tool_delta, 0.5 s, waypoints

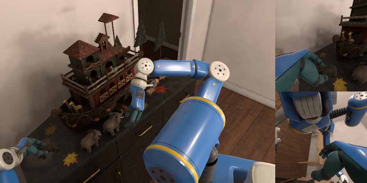R -61 597 552, -50 84 -21, 17 -14 -98, 55, tips 15 12 124, 21 82 125, 5 82 126. L -418 687 484, 47 81 36, 66 -5 -75, 24, tips 13 -27 124, 22 -65 124, 4 -66 125. Base. Camera 816, -3 63 77, 100 4 0

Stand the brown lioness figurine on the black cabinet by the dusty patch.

R500500500500500500499t500500500i500500500m500500500 L445446530502501496485t504468487i499520493m501514494
